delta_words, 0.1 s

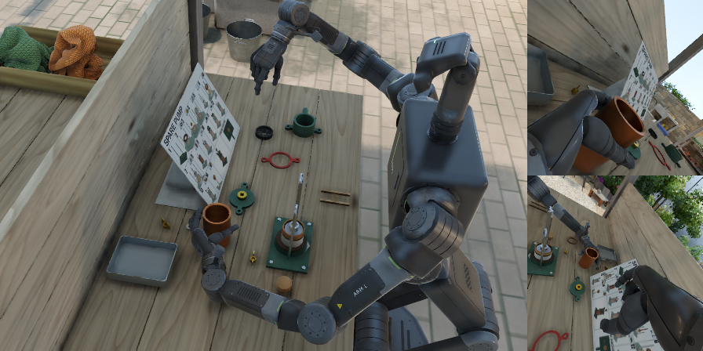R 61 898 1262, -6 100 -7, -65 -9 -76, 44, tips 15 7 125, 15 87 125, 6 43 74, -10 40 66, -22 39 59. L -67 1160 961, 41 9 91, 91 5 -42, 96, tips 15 12 123, 21 -105 124, 4 -106 125, -13 -107 121, -28 -104 102. Base. Camera 2000, 4 71 70, 100 -6 0

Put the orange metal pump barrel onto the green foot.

R right 0 tipaway 0t500499500i500500500m500500499r500500500l500500500 L right 0 close 4t500496501i500510502m500505500r500506500l500502501 B500500500
